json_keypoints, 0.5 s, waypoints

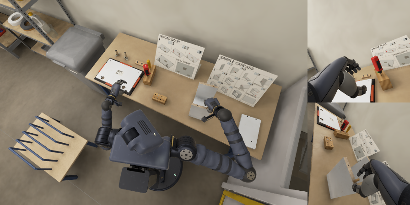R 376 -355 268, 13 -2 -99, 89 44 11, 14, tips 15 27 124, 15 67 125, 6 44 72, -10 42 63, -22 41 57. L 497 260 241, 61 -31 -73, -78 -4 -63, 50, tips 15 -14 124, 21 -79 125, 4 -79 126, -13 -79 122, -28 -81 109. Base. Camera -47 -170 1282, 38 16 -91, 15 -98 -11
{"right": {"points": [360.3, -353.2, 386.9, 361.2, -362.7, 266.1, 391.6, -347.6, 270.0], "thumb": [15.5, 26.5, 124.1], "index": [15.4, 67.4, 125.3], "middle": [6.2, 44.0, 71.9], "ring": [-9.9, 41.7, 63.1], "little": [-21.7, 40.5, 57.4]}, "left": {"points": [424.2, 296.8, 329.6, 469.6, 258.7, 219.6, 524.0, 261.3, 263.3], "thumb": [15.3, -14.0, 124.1], "index": [21.0, -78.8, 125.4], "middle": [3.7, -78.8, 125.6], "ring": [-12.7, -79.4, 121.7], "little": [-27.6, -81.4, 108.8]}, "base": [0.0, 0.0, 0.000]}

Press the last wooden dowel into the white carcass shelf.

{"right": {"points": [361.1, -357.2, 411.2, 356.8, -366.0, 290.4, 387.4, -351.0, 293.1], "thumb": [15.9, 26.5, 124.1], "index": [15.3, 67.0, 125.3], "middle": [6.3, 43.9, 74.2], "ring": [-9.8, 40.7, 65.3], "little": [-21.3, 39.1, 59.2]}, "left": {"points": [424.1, 297.1, 329.6, 469.3, 258.9, 219.4, 524.1, 261.6, 263.4], "thumb": [15.4, -13.3, 124.0], "index": [21.1, -79.3, 125.3], "middle": [3.7, -79.0, 125.6], "ring": [-12.7, -78.7, 121.7]}}
